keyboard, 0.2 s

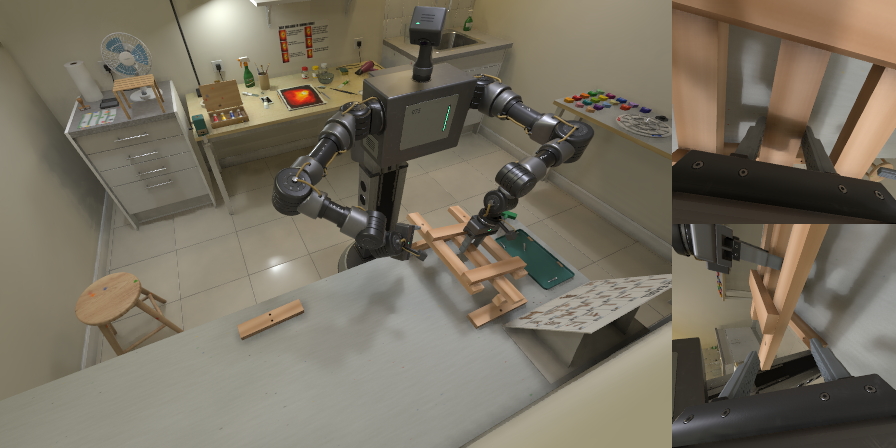R 251 785 668, 60 57 57, -15 77 -61, 70. L 450 837 673, -20 98 -8, -89 -21 -39, 47. Base. Camera 975, -1 73 69, 100 2 0

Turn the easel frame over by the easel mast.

L> f25 w3 i3 l7 x10
